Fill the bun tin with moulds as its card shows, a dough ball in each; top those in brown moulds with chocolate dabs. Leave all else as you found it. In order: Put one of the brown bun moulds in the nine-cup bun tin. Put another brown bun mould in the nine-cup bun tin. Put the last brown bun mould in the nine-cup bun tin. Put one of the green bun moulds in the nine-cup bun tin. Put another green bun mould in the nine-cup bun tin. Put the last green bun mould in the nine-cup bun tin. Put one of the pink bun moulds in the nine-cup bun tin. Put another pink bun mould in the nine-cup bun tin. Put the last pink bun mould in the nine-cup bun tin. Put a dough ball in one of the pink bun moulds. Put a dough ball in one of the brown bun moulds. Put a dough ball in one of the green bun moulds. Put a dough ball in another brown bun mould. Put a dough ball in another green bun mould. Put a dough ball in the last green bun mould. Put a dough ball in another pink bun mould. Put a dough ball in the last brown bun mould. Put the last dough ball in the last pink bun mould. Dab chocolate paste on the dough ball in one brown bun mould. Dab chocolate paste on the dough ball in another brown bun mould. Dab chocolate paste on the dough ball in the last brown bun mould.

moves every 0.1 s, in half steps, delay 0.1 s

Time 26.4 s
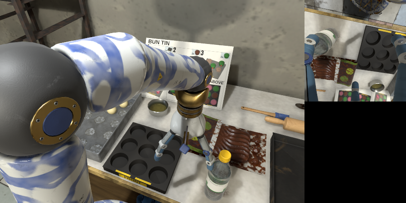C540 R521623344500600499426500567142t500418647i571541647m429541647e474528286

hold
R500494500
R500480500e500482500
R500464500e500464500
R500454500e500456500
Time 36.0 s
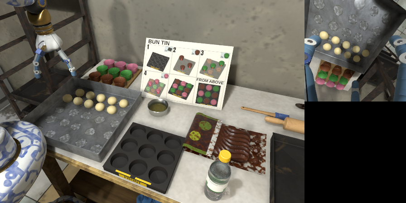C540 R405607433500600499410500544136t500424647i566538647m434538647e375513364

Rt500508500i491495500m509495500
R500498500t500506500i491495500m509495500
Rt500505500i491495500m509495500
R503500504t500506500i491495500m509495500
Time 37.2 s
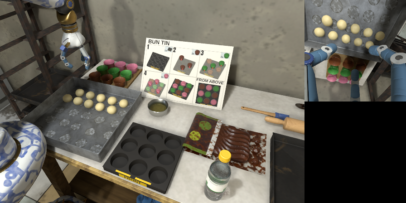C540 R420616458497600503420496560064t500453647i532518647m468518647e385521387

R583580598510528507500t500512499i488493499m512494499e572582584
R582588586512530508500t500512500i489493500m511494500e573588573
R579592574514530507500t500512500i491494500m509494500e570590558
R573590559512526506500t500511500i496497500m504497500e563588543
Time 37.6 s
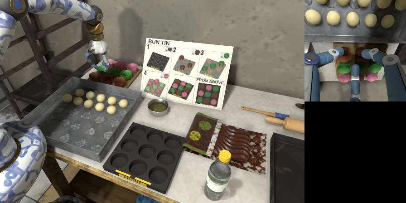C540 R438634478493599510436488576034t500468647i518510647m481511647e401539406

R563580543512524508500t500512500i497498500m504498500
R554568532510520507500t500501500i496498499m503498499
R543556522509516505500t500507497i487493494m513492494
R527538514506512501500t500503500i499500500m501500500
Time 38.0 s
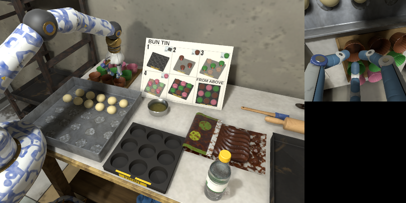C540 R450650487489598517450480584019t500478647i513507646m486508646e413557414

R512518506504506500500
Rt500502502
Rt500504498i496498497m504497497
Rt500502500i501501500m499500500
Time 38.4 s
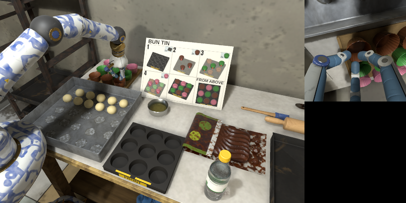C540 R453654488489597520453478586015t500483647i513507646m487508646e416562415

Ri502501501
R504500496
R511498488500502500500
R512498486
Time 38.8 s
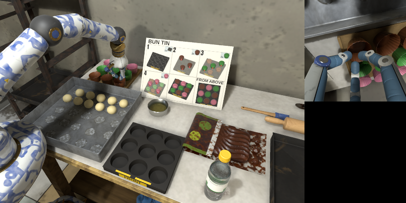C540 R454654488489597520453478586015t500484647i513508647m487507646e416562415

hold
hold
hold
R497524505
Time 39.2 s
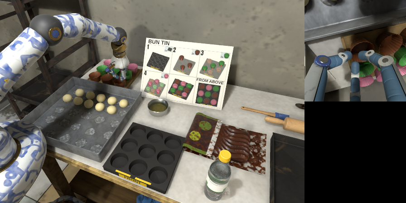C540 R455654486489597520454478586015t500484647i514508647m487507646e417561414

R495548511
R495550511
R496534507
R498516504
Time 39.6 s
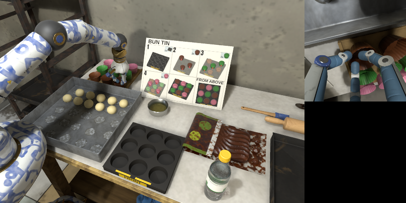C540 R454662488489597519454478586015t500484647i514508647m487508646e417566416

hold
R500500500
hold
Rt500503500i497499500m502499500
Rt500505500i495497500m504498500
R500502500t500505500
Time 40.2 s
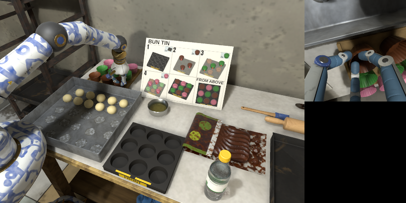C540 R454664489489597520454478586014t500485647i513508647m487507646e417568416

Ri495497500m504498500
Rt500499499i495497499m504497500
Ri495497499m504497500
Rt500499500i496497500m504497500
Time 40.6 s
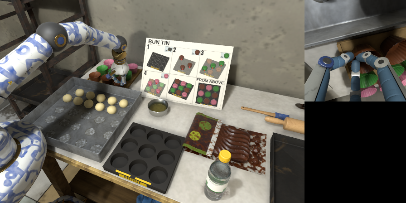C540 R454664489489597520454478586005t500488647i508505647m491506647e417568416

Rt500501500i499499499m501499499
Rt500504499i495497497m505497497
Rt500507497i492495494m508495494
R501494498
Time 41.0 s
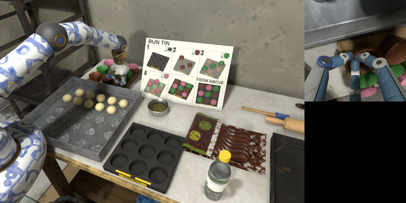C540 R454664489489597520454478586003t500487647i506503647m493504647e417568416

R501474498t500507497i491495495m508495495
R502454492
R510442467
R522440439
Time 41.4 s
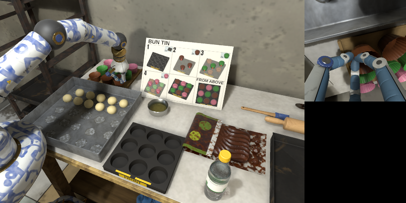C540 R454659488490597520454478586001t500488646i505503646m494503646e417565415

R531460417
R534484403499498502500
R536498397
R536500397
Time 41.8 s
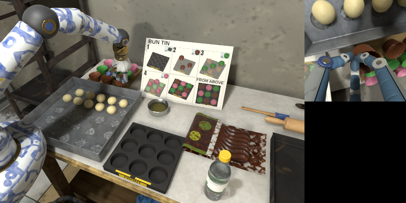C540 R460651471489597520454477586001t500488646i505503646m494503646e419551404

R536500397
R536498397
R536498397
R536500397
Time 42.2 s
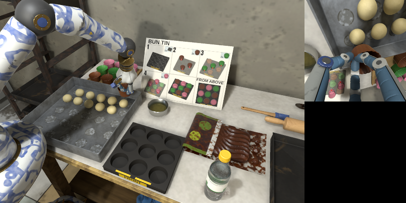C540 R468651449489597520453477585001t500488646i505503646m494503646e423544392

R536500397
R536500397
R535500399
R535500399
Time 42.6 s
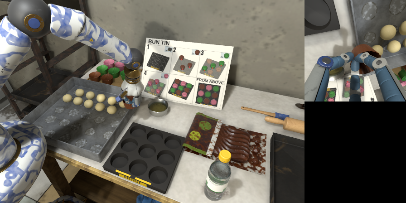C540 R476651426489597520453477585001t500488646i505503646m494503646e427540380

R534500401
R534498407
R525498428
R518500446
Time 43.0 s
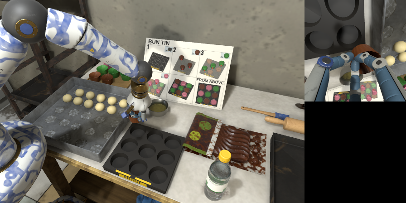C540 R483651405489597520453477585001t500488646i505503646m494503646e430539370

R510500471
hold
hold
hold
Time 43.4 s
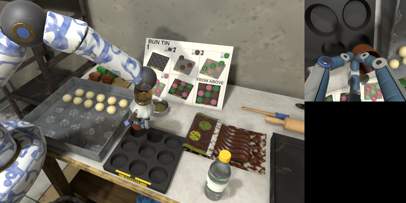C540 R486651398489597520453477585001t500488646i505503646m494503646e432539366

R496516500
R489534499
R489542499
R492544498499500497500
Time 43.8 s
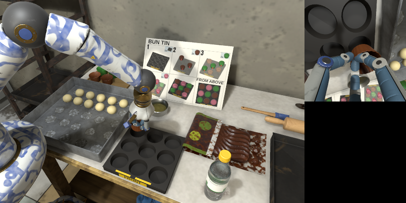C540 R485654398489597520453477585001t500488646i505503646m494503646e433541366

R496540498
R498534499500500500500
R500524500
R500514500
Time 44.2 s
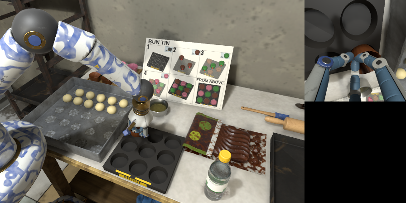C540 R484663397489597520453478585001t500488646i505503646m494503646e436544367

R500506500
hold
hold
hold
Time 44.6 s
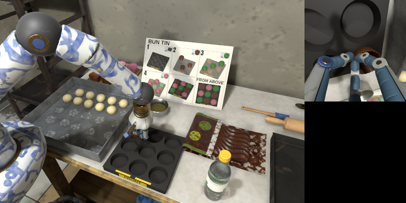C540 R484665397489597520453478586001t500488646i505503646m494503646e437546367

Rt500505497i493496495m507497496
Rt500501499i499500498m501500499
Rt500497500i506504500m495503500
Rt500496501i508505501m493504501
Ri507504501
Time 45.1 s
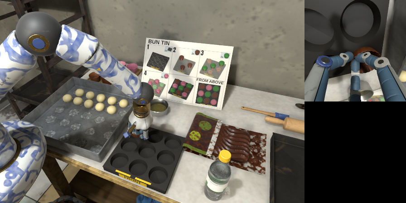C540 R484665397489597520453478586006t500486646i508505646m492505646e437546367

Rt500498500
Rm498501500
hold
R500498500
R500496500
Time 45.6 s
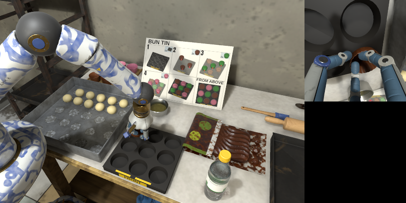C540 R484665397489597520453478586016t500484647i514508647m487508646e437546367

R501482498e490490506
R503460495
R494450512
R478452543
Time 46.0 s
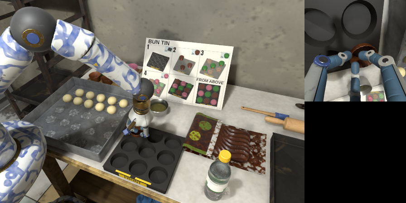C540 R484659397490597520453478586016t500484647i514508647m486508646e434543367

R463466573
R455484589
R454496595
R453502597
